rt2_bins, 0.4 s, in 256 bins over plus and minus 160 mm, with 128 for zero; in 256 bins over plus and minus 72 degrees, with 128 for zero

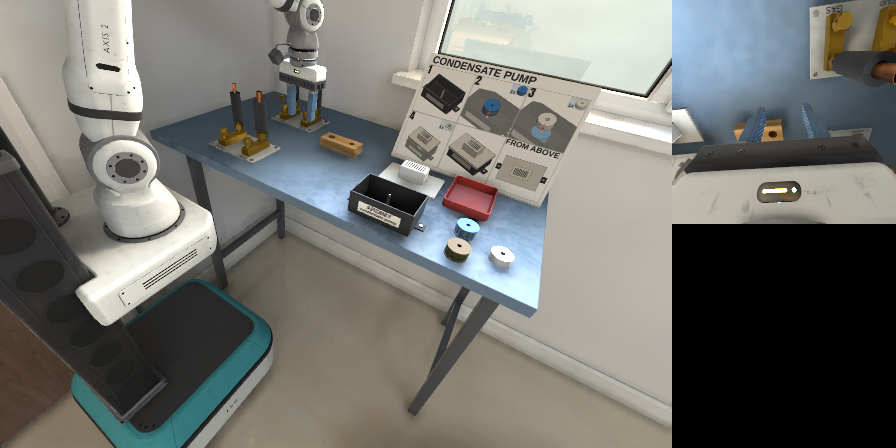R 465 -131 919, 0 1 -100, 0 100 1, 52. Camera -177 -624 1222, 67 36 -64, 54 -84 9

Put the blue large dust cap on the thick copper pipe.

0 125 64 121 128 128 128 144
